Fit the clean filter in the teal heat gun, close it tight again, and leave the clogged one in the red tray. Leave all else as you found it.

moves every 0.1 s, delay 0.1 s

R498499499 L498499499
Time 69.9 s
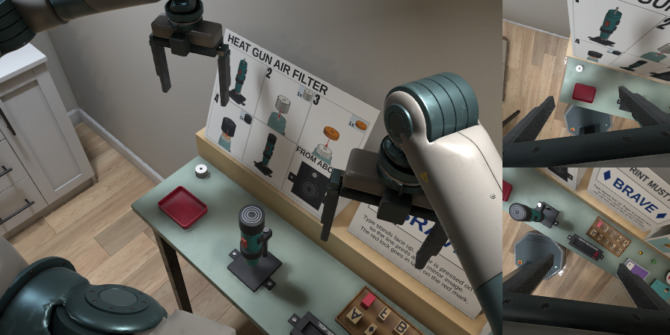C550 R544645325500600500594500467128e566613252 L469657426500600500594500467128e385606419

B499499494
B497497480
B495495463
B493493449
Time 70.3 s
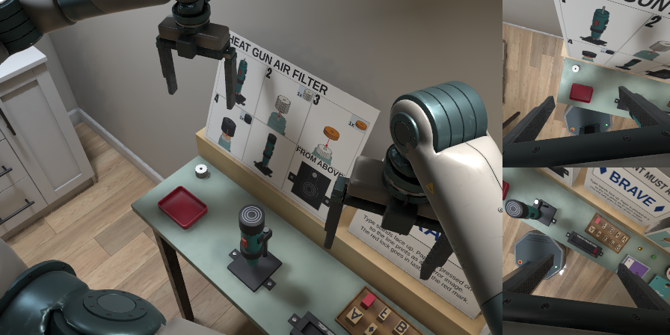C550 R547645316500600499592500461128e565613240 L477657421500600499592500461128e394606418

B491492442
B491492442
B493493449
B495495462
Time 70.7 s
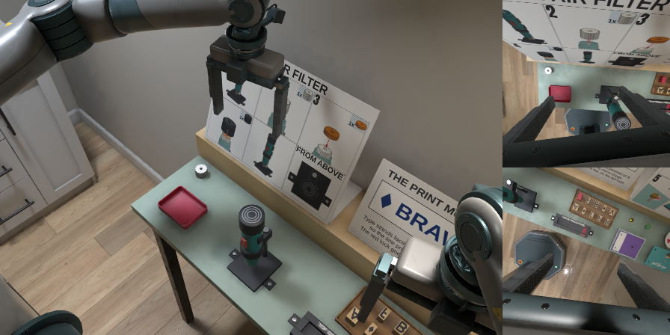C550 R553645284500600500584500446128e558613209 L502656400500600500584501446128e419606413

B497498481
hold
hold
hold
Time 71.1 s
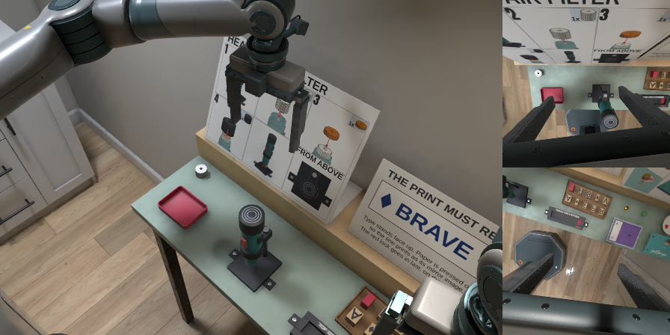C550 R553645280500600500583500444128e556614204 L506657397500600500583500444128e423606411

R500499497
hold
hold
hold
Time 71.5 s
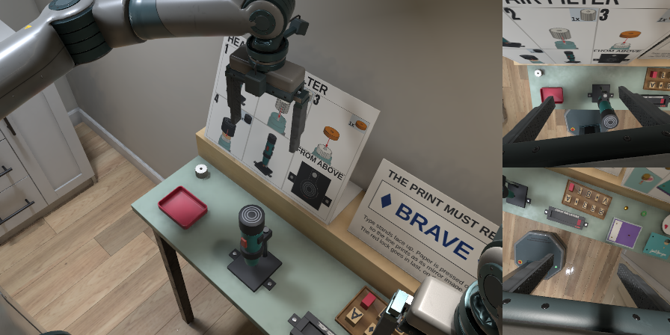C550 R553645279500600500583500443128e555613202 L506657396500600500583500444128e423606411

hold
L498499500
R498500501
R496503504501501501500
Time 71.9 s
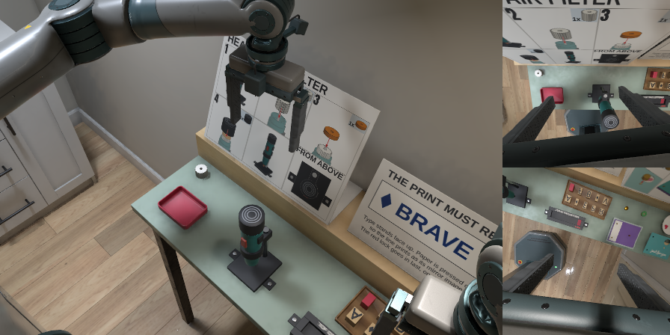C550 R553645280500600500583500444128e555613203 L506657397500600500583500444128e423606411

R493507510501502502500
R490512518502502503500e509516515
R486516525503503504500e510520521
R482519532503503505500e512521526
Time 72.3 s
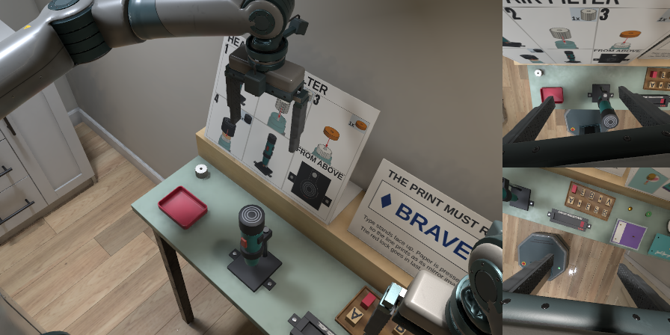C550 R551648284497600502581504442128e558617207 L506656396500600500583500444128e423606411

R477521538503504506500e514524533
R472521545503504506500e516526542
R466521551503504506500e517528550
R460520554503503506500e516525556
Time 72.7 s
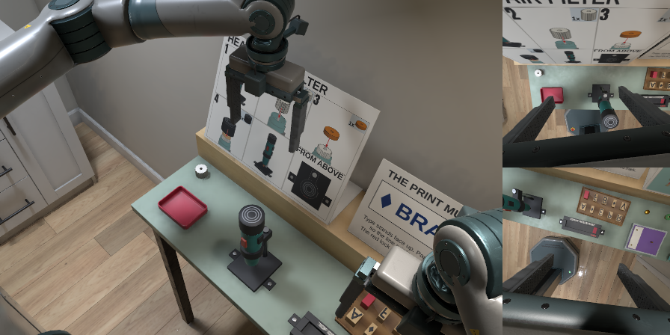C550 R543656298490599505578511438128e562625219 L506657396500600500583500444128e423606411

R455518557502503506500e515521562
R450515557502502505500e513515566
R446513557501502504500e510509573
R443511554500501503500e507503576
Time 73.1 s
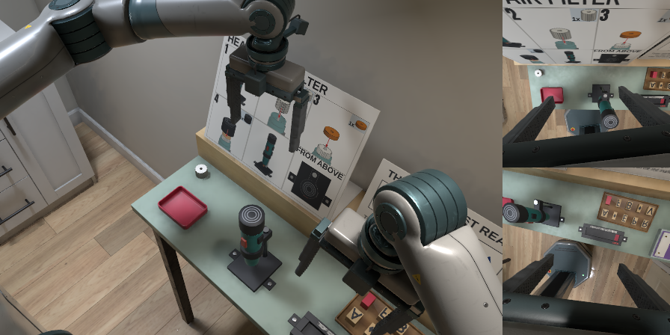C550 R528662316485599507575516436128e567631241 L506657396500600500583500444128e423606411

R441508550499501501500e504496578
R441506544498501499500e501490577
R442505538498500498500e497484574
R445505532498500496500e495479569
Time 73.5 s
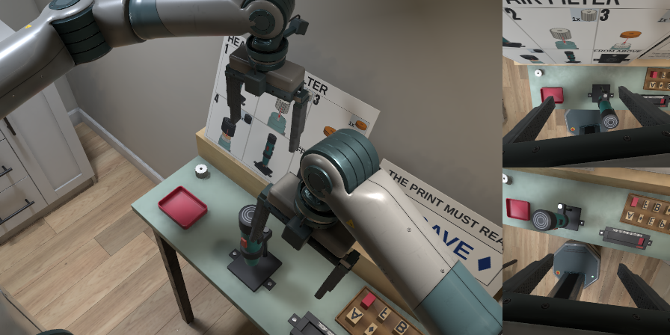C550 R510665332485599504575514435128e568629266 L506657397500600500583500444128e423606411

R449505526498500495500e492476564
R455504520498501494500e489473559
R460504515498501494500e487473553
R467504511498501494500e486475546
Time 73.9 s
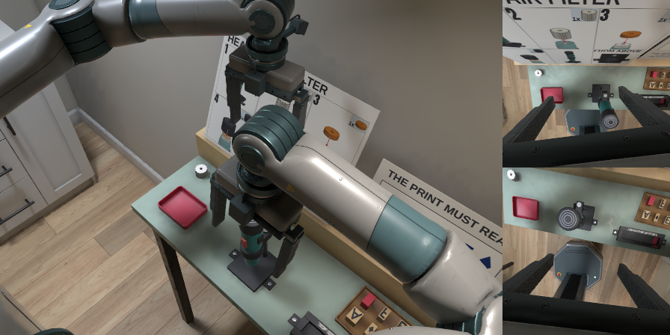C550 R495666339492600502575508434128e564620287 L506657396500600500583500444128e424605411

R472504508499501494500e487478539
R478503505499501494500e488481532
R483503503499501495500e490486525
R488501502e493489516
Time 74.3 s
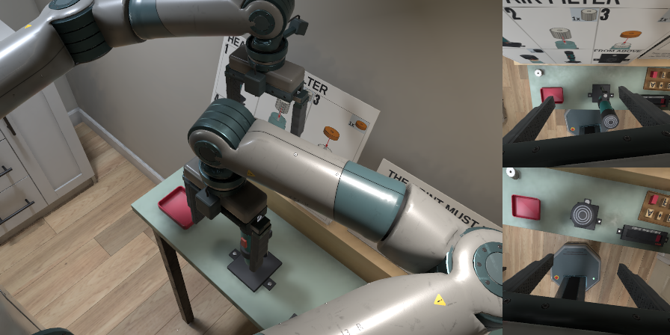C550 R487668341498600500575501433128e560613299 L506657396500600500583500444128e424606411

R493500501500500498500
hold
hold
hold
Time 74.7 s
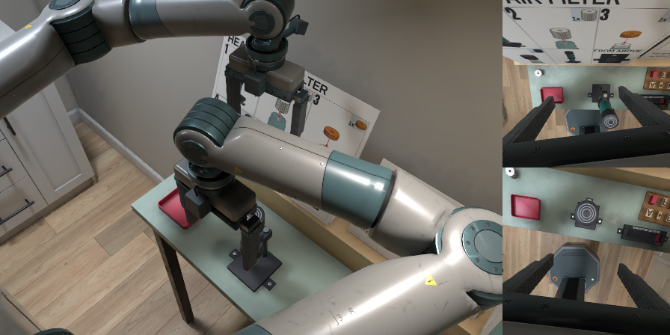C550 R486668342500600500575500433128e559611301 L506657396500600500583500444128e424606411

hold
R498499500
R497498500
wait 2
R498499499
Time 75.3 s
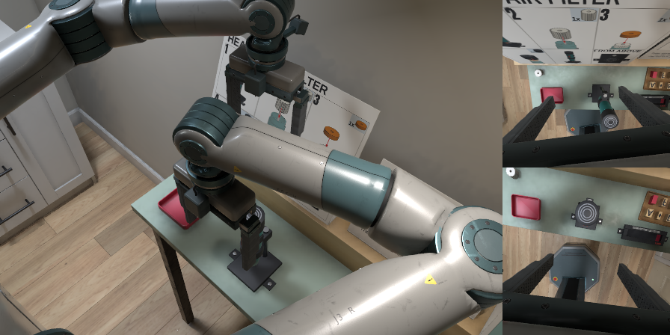C550 R486668342500600500575500433128e559611301 L506657396500600500583500444128e424606411

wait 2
L483499501500501500460e488498508
L467500502500502500460e470493518
L448500503500504500460e455492526
L435500502499504499460e444496530
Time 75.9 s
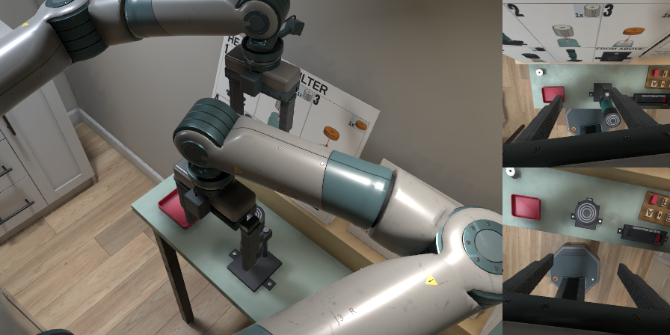C550 R486668342500600500575500433128e559611301 L500657397500600500582500443086e416604415

L429500503499505500500
R499499500500502500460 L428500504499505500500
R501499503500514500460 L428500504499505500500
R504499507500529500460 L427500504499505501500
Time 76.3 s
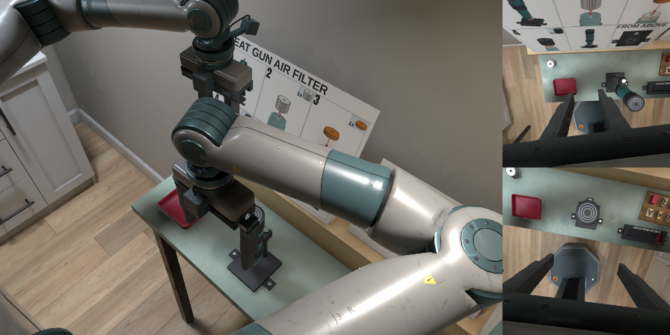C550 R485668342500600500574500432098e559611301 L479657398501600500579499438048e396604425

R507498512500545500479 L426499503500505501500
R509497515500557500500e499492499 L428499503500505501500
R511496517500565500500 L437499502500505501500
R512496517500568499500 L449499501499504501500
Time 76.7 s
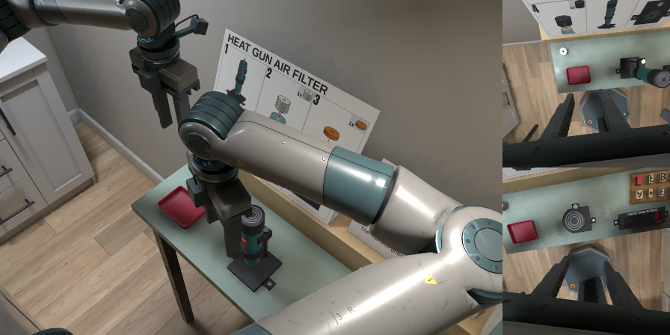C550 R488668346500600500532500405067e559609301 L456657399501600500575499434048e375606429

R512496517500569499500 L468499500
R512497517500569500500 L483499499
R512497517501570500500
R512497517501570500500e499491500
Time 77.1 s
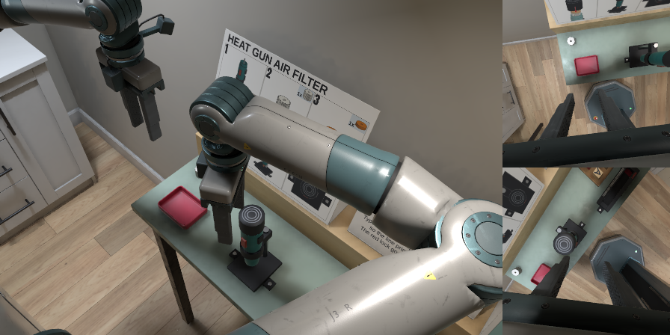C550 R492667352500600499457499410067e559607301 L445657400501600500573499432048e368607430

R512497517501570499500
R511497517500569499500
R510499516500569500500
R510500515501570500500
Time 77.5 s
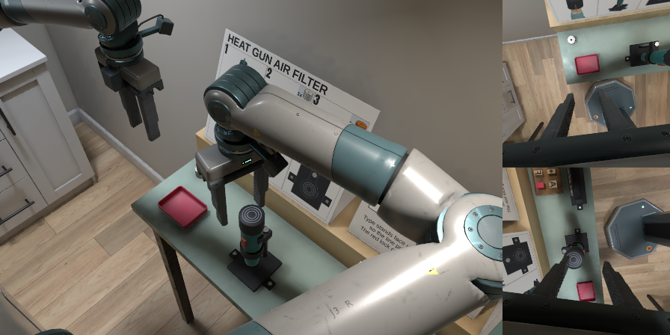C550 R496666357500600499406500466067e558604301 L445657400500600500573499432048e368607430

R509502512501570500500
R508505508501570499500e499496501
R506508506500569499500e499497502
R504511504500567499500e500499501
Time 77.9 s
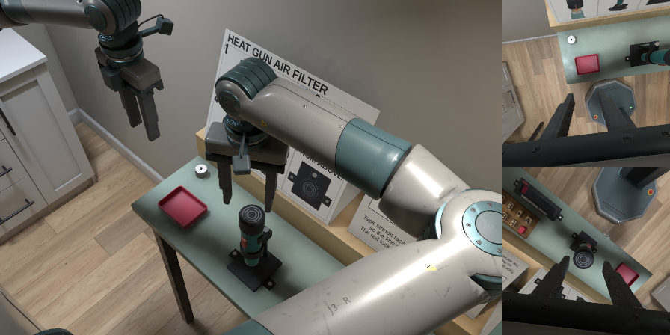C550 R499667361500600500409500542067e558603301 L445657400500600499573499432048e368607430

R502512501500558500500
R501511499500547500500
R500507498501530500500
hold
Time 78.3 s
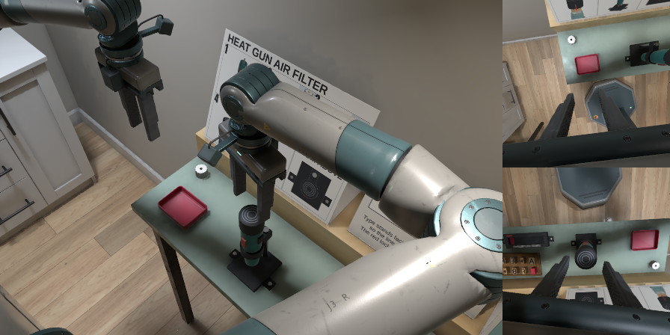C550 R500671362500600499452500587067e558604301 L445657400500600499573499432048e368607430

hold
R499499499500502500500
hold
hold
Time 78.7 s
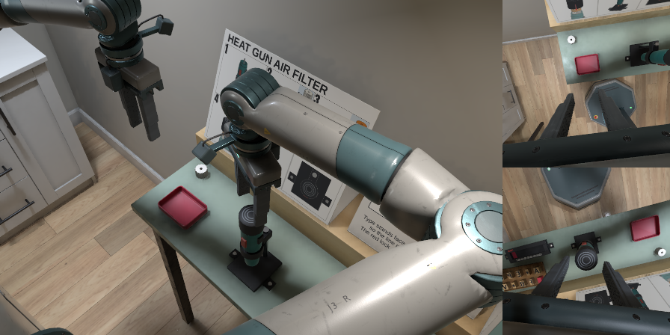C550 R500672362500600500459500591067e558604301 L445657400500600499573499432048e368606430

hold
hold
hold
R500499498 L499498498
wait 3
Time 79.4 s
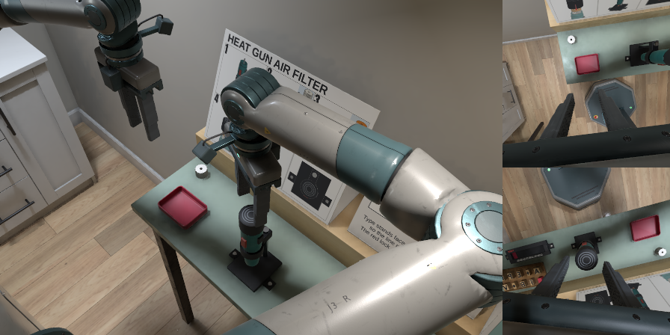C550 R500672362500600500460500591067e558604301 L445657400500600499573499432048e368606430

hold
R500509500
R500518501
R500527500
R500529500 L500499499
